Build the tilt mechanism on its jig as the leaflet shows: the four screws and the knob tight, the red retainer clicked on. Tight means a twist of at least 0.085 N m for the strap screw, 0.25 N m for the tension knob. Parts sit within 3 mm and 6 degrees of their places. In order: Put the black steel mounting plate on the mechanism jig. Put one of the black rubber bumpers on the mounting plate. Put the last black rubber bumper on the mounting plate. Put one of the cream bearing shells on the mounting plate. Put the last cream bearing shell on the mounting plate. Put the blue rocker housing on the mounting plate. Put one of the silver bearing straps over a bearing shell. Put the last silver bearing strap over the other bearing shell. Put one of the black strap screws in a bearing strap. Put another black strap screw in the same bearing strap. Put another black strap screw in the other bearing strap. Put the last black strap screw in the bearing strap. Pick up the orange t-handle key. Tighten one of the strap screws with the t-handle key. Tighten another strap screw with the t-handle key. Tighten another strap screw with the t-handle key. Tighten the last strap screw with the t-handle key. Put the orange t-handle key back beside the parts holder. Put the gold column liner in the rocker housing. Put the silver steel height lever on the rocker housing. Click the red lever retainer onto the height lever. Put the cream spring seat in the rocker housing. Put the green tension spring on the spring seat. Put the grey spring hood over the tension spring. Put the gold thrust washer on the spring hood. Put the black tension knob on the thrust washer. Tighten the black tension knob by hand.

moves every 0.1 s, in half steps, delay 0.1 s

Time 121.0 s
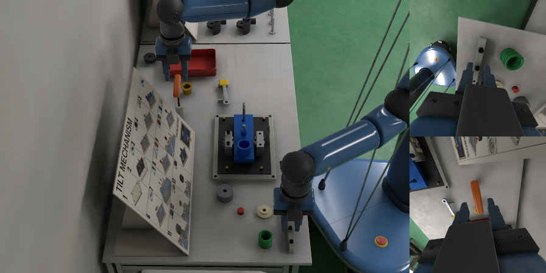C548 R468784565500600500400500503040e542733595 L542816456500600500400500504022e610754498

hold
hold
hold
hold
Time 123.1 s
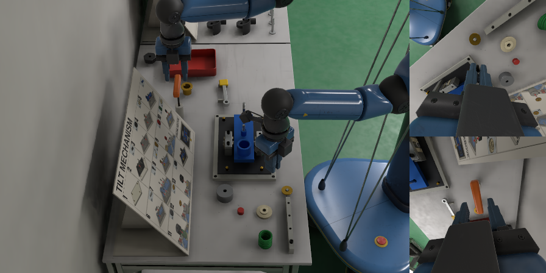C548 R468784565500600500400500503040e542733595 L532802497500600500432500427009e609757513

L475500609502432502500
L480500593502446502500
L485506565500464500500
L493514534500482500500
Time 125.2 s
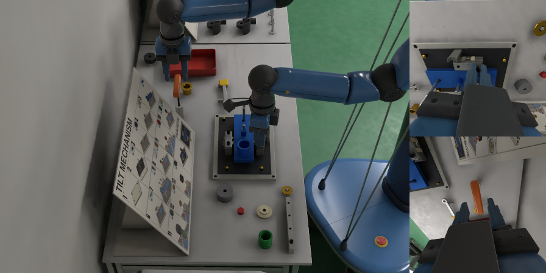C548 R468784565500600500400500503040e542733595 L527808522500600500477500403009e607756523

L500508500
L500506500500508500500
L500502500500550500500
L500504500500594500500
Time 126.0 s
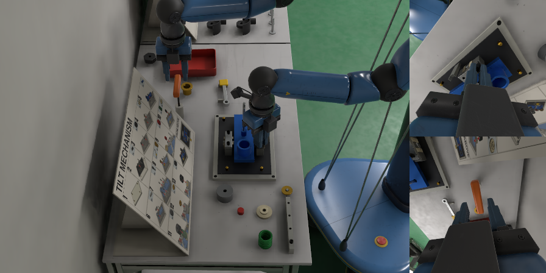C548 R469784565500600500400500503040e542733595 L527810522500600500413500450009e606756523

L500504500500616500500
L498504500500616500500
L498504500500618500500
L498504500500618500500
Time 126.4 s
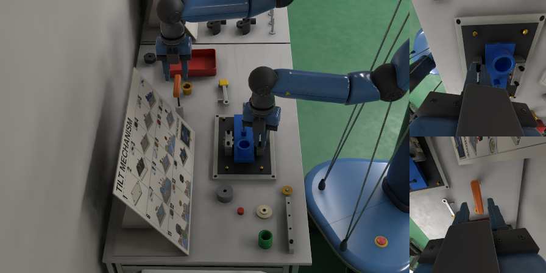C548 R469784565500600500400500503040e542733595 L527810522500600500411500546009e606756523

L498504500500616500500
L498504500500616500500
L498504500500618500500
L498504500500618500500
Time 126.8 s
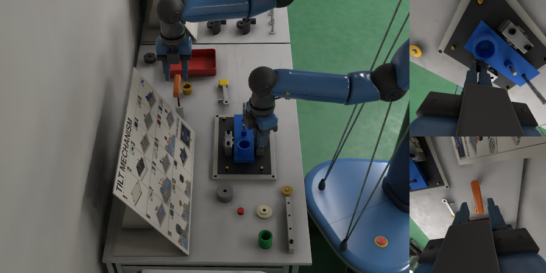C548 R469784565500600500400500503040e542733595 L527810522500600500469500595009e606756523

L498504500500616500500
L498504500500616500500
L498504502500618500500
L498504502500618500500
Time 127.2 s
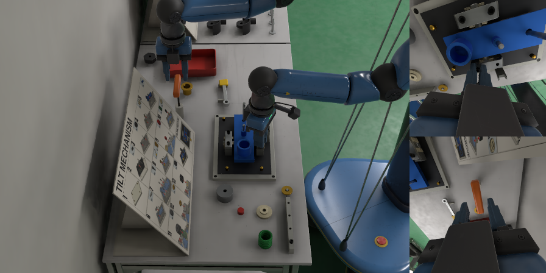C548 R469784565500600500400500503040e542733595 L527810523500600500564500577009e606756523

L500504502500618500500
L500504500500616500500
L500504500500616500500
L500504500500618500500
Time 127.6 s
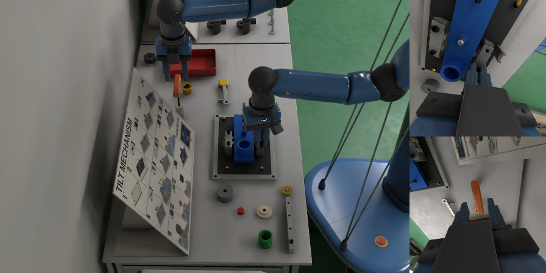C548 R469784565500600500400500503040e542733595 L527810523500600500600500509009e606756523

L500504500500618500500
L500504500500616500500
L500504500500616500500
L500504500500610500500
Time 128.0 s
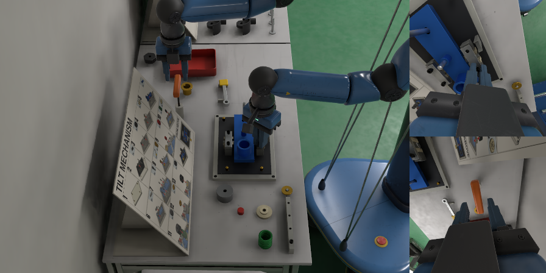C548 R469784565500600500400500503040e542733595 L527810523500600500561500421009e607756523

L500504500500568500500
L500504500500524500500
hold
hold
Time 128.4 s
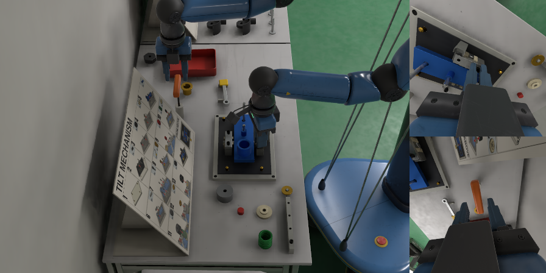C548 R469784565500600500400500503040e542733595 L527810523500600500524500403009e607756523

L500504500500500500514
L500504500500500500506
hold
hold
L500498500
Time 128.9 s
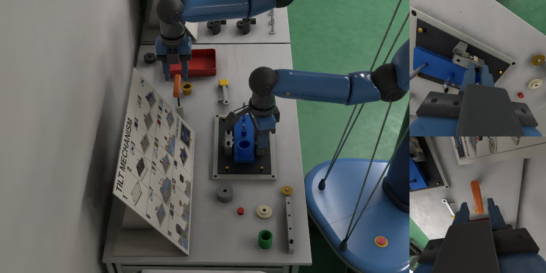C548 R468784565500600500400500503040e542733595 L527811522500600500524500403015e607756523

L500482500
L502468496500498500507
L505458480500492500500
L508458456500484500500
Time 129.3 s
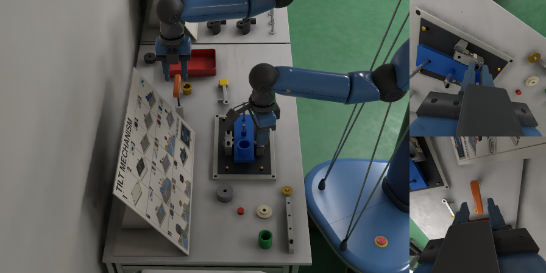C548 R468784565500600500400500503040e542733595 L527805521500600500526500404015e607756522

L513474426500472500500
L518492401500460500500
L521498389500448500500
L521500385500440500500
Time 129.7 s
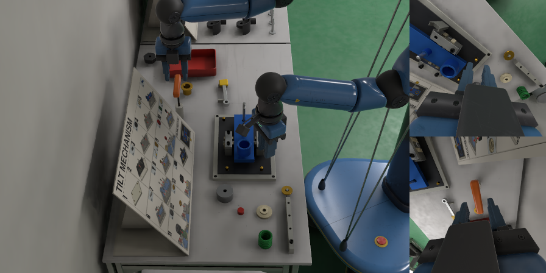C548 R468784565500600500400500503040e542733595 L530801504499600500549500413022e608756517

L521500383500436500500
L521498385500434500500
L519498385500434500500
L521500385498436498500
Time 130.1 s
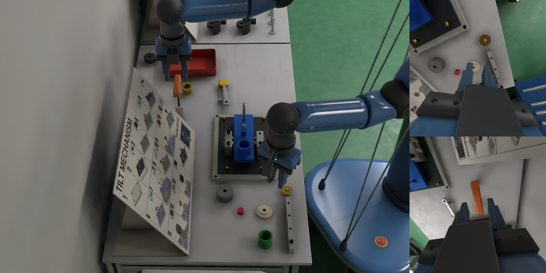C548 R468784565500600500400500503040e542733595 L535801478499600501585501447022e609756508

L521504385498442498500
L521510391498450500500
L516528409498462502500
L511544432500476500500
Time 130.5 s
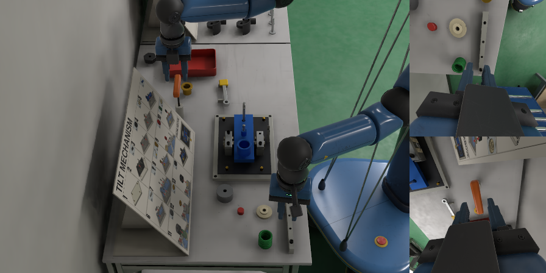C548 R468784565500600500400500503040e542733595 L540804451500600500599500489022e607751494

L508542462500488500500
L503530486498494500500
L500516500
hold
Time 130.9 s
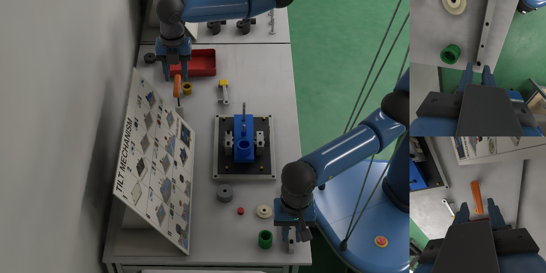C548 R468784565500600500400500503040e542733595 L541812445500600500600500496022e606749491

hold
L502500500
hold
hold
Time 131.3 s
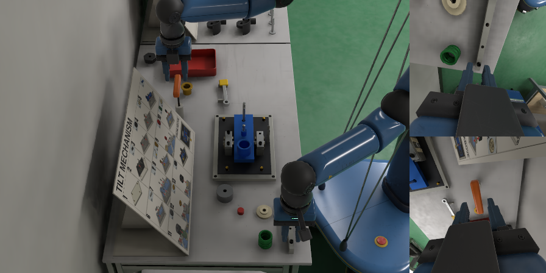C548 R468784565500600500400500503040e542733595 L541812446500600500600500496022e606749491

L504508502
L506516502500502502500
L504518502
L502518500
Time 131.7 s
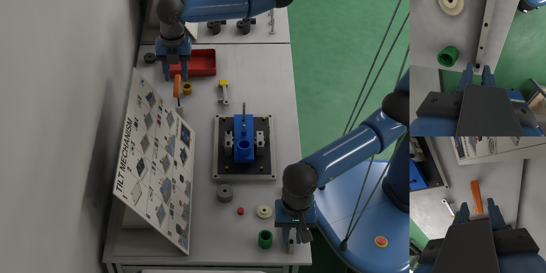C548 R468784565500600500400500503040e542733595 L541814446499600500600501495022e607750492

L500516500
L500510500500500500478
hold
L500500500
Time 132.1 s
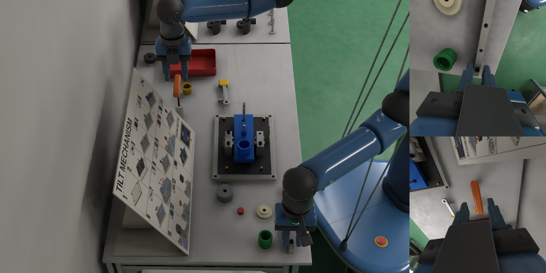C548 R468784565500600500400500503040e542733595 L541817446500600500600500495021e607749492

hold
hold
hold
hold
L502492500
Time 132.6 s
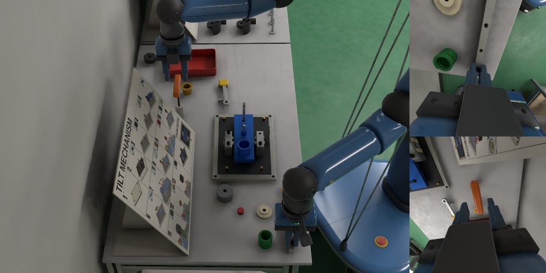C548 R468784565500600500400500503040e542733595 L541817446499600500600501495009e607749492

L502482500
L500470500
L500456504500498500500
L497436522500488500500
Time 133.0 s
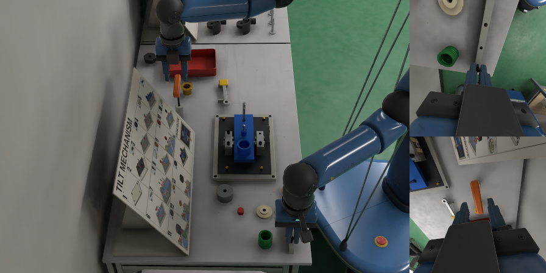C548 R468784565500600500400500503040e542733595 L541811446499600500600501496009e607750492

L494424546502474500500
L489440580502456498500
L483468609500438498500
L479486623500426498500
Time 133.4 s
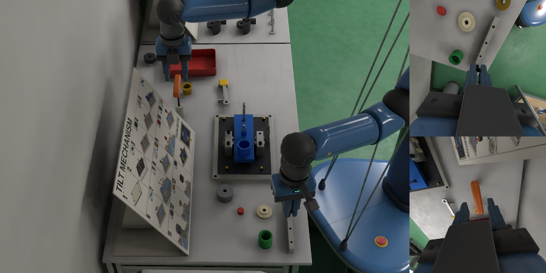C548 R469784565500600500400500503040e542733595 L539799459499600500598501521009e608752497

L479496629502420500500
L479500629502420500500
L479502627502420500500
L481502627502420500500
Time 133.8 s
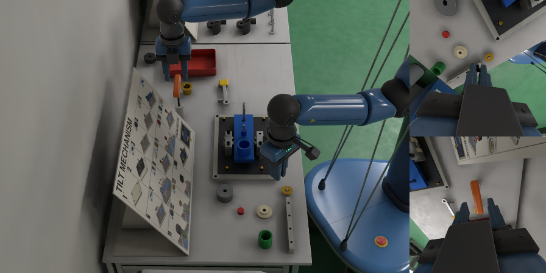C548 R468784565500600500400500503040e542733595 L534798491500600499562501578009e609756512

L481500629502420500500
L479500629502420500500
L479502627502422500500
L481512613502432500500
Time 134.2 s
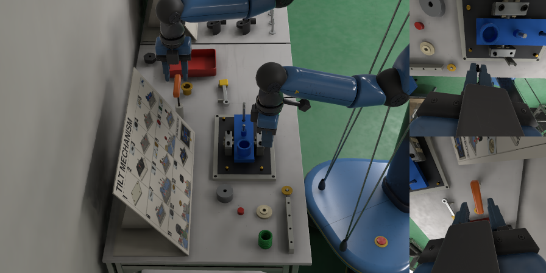C548 R468784565500600500400500503040e542733595 L529798519500600499506501600009e607756522

L484524591502446500500
L490532558502466500500
L497532526500486500500
L500522508500496502500
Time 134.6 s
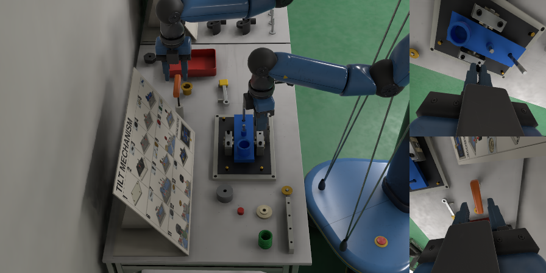C548 R468784565500600500400500503040e542733595 L527803532501600500479500598009e606755526

L500510502
L500502500
hold
hold
L502502500
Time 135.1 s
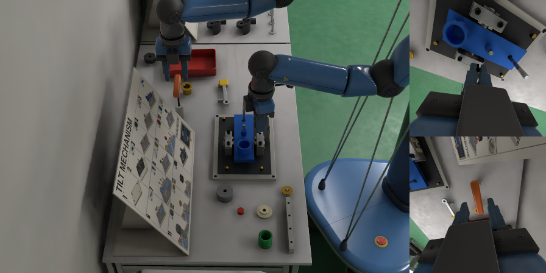C548 R468784565500600500400500503040e542733595 L527806533500600500478500598009e606756527

L504504500
L504506500
L502508502
L502510502
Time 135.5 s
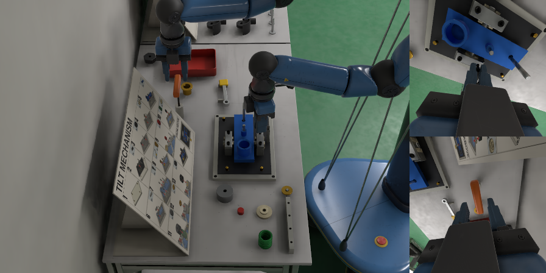C548 R468784565500600500400500503040e542733595 L527807533500600500479500598009e607756527

L500508500
L500504500
hold
hold
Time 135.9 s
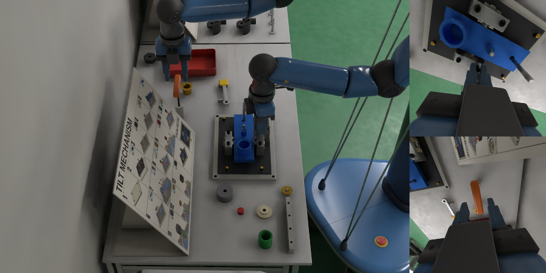C548 R468784565500600500400500503040e542733595 L527808533500600500479500598009e607756527

L500504500
L500508500
L500508500
L500506500500508500500
L500502500500548500500
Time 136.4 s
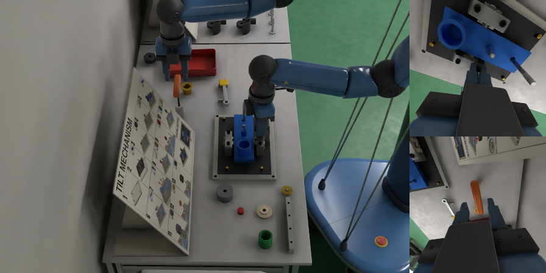C548 R468784565500600500400500503040e542733595 L527810533500600500479500598009e607756527

L500502498500584500500
L500502500500564500500
hold
L500502500
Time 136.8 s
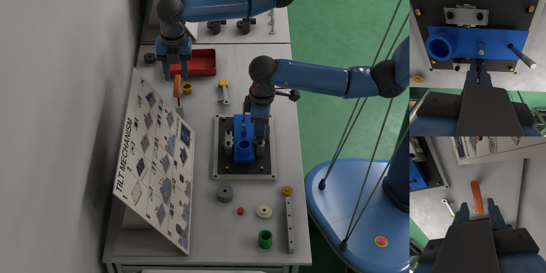C548 R469784565500600500400500503040e542733595 L527810533500600500522500597009e607756526

hold
L500502500500500500515
R498508496 L500502500500500500506
R498518494
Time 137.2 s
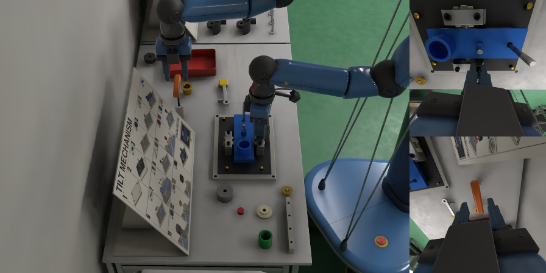C548 R468784565500600500400500503040e542733595 L527810533500600500523500597009e607756526

R498528496502502500500
R500534498
R500544500500500500500
R502552500 L500496500
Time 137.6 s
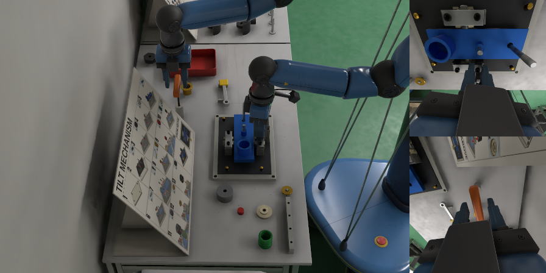C548 R468793564500600501400500504040e542732594 L527810533500600500523500597015e607756526

R502542500 L500484500
R500526500 L500468496500500500515
R500516500 L501458476
R500512500500500500470 L502458452
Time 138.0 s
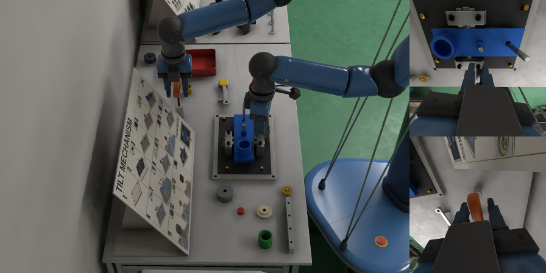C548 R468800564500600500400500504040e541731594 L527804531499600500523500597023e607756526

L503474420
L504492396
L505500384
L503502382
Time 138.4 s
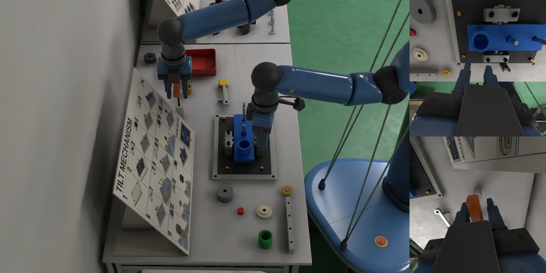C548 R468801564500600500400500504023e541731594 L528801509500600500523500597030e607756518

L503504380
L505510382
L503528386
R502496500 L502546396
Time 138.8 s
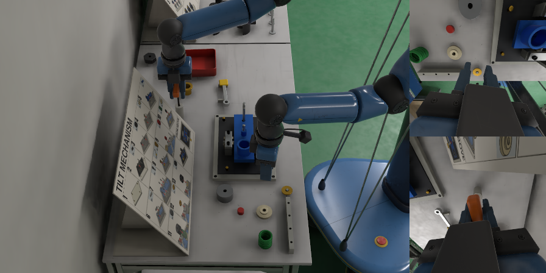C548 R468801564500600500400500504021e541731594 L529804483500600500523500597030e605753508

R500482500 L503544424
R500464500 L502532454
R502442502 L501516478
R502428500500498500500
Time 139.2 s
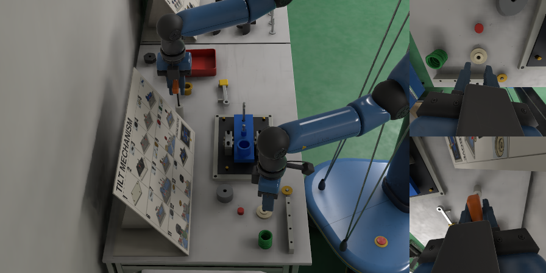C548 R468793564500600500400500504021e542732594 L529812471500600500523500597030e603751502

R508442494500488500500
R519468485500474500500
R537488470500448498500
R554498456500424498500
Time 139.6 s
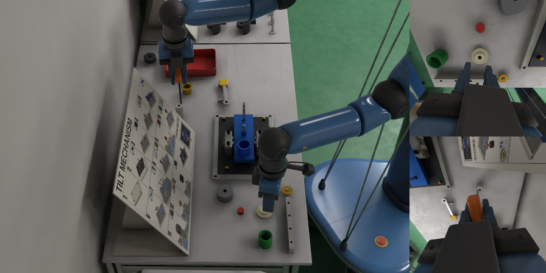C548 R473785560500600500402500481021e545735593 L529812471500600500523500597030e603751503

R562506451500414500500
R560512450500416500500
R546520464500436500500
R529524479500460500500
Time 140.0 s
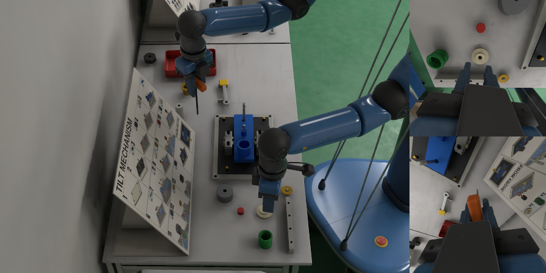C548 R485787550500600501429500430021e553741590 L529812471500600500523500597030e603751503

R512516491498482498500
hold
R500500500500500500500
hold
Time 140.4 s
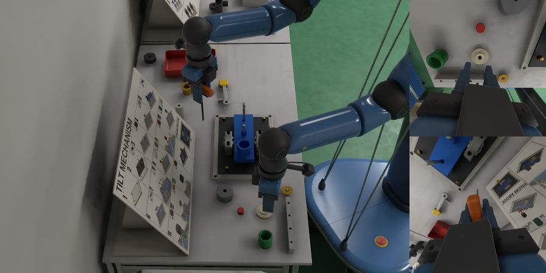C548 R486790549501600500435500424021e554742590 L529812471500600500523500597030e603751503

L500500500
hold
R500500502e500490502 L500500500e498486500
Re502478502 Le498476500
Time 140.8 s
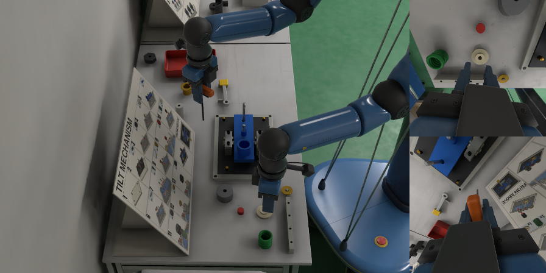C548 R487790549500600500435500424021e554742589 L529812471500600500523500597030e603751503

Re502472502 L500500500e498468500
Re504470502 Le498466498
Re502468502 Le496462498
Re502466500 Le494460498
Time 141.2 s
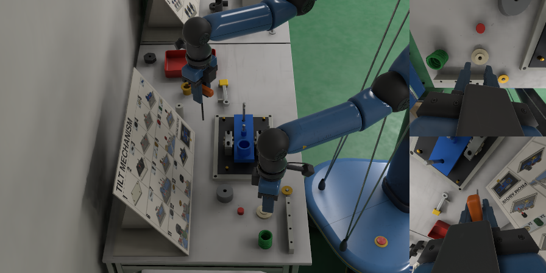C548 R486790549500600500435501424021e555736590 L529812471500600500523500597030e602744502

Re502464500 Le494458498
Re500466500 Le494462498
R500498500e500472500 Le494468498
Re500480500 L502498502e496476498
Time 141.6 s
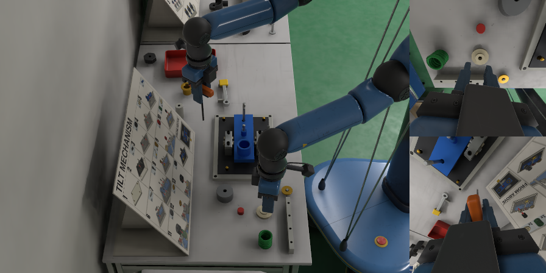C548 R486790549500600500435501424021e555727590 L529812471500600500523500597030e601733501

Le498484500
hold
hold
R502496498500498500500
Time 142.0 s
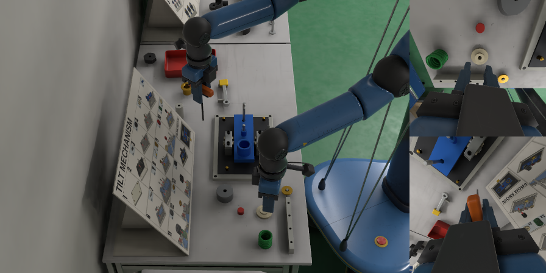C548 R486790549500600500435500424021e555725590 L529812471500600500523500597030e600731501

R506484494500490500500
R516472489500478500500
R531466475500456500500
R546464462500436500500
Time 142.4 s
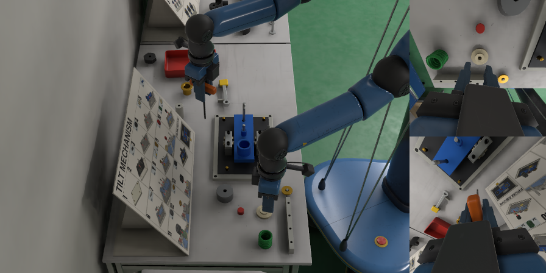C548 R489786547500600500446500416021e556726590 L529812471500600500523500597030e600731501

R556476454500424500500
R558492450500420500500
R548502458500432500500
R535504471500450500500
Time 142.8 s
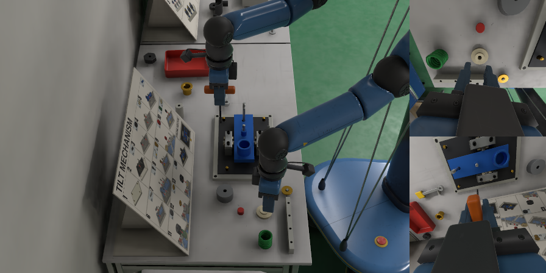C548 R501782537499600500500500400021e563729587 L529812471500600500523500597030e600731501

R519510485498472498500
R508516494498488498500
R502512500
R500506500
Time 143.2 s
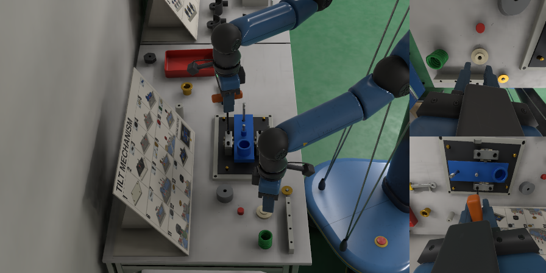C548 R504785534500600500519500402021e565730586 L529812471500600500523500597030e600731501

R500502500
R500498500500500502500
hold
hold
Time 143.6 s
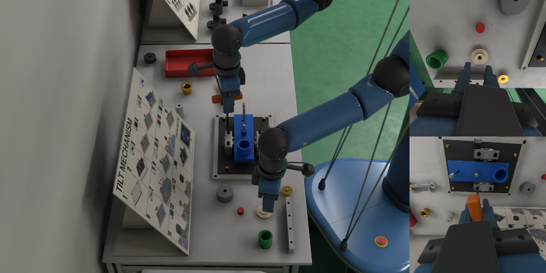C548 R504785534500600500519500402021e565730586 L529812471500600500523500597030e600731501

R504504500
R504508500
R504510502
R502510502500508500500
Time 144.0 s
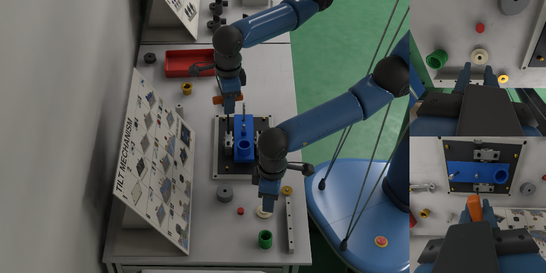C548 R505786534500600500519500402021e566731586 L529812471500600500523500597030e600731501

R500506500500546500500
R500506500500588500500
R500504500500608498500
R500502500500612498500
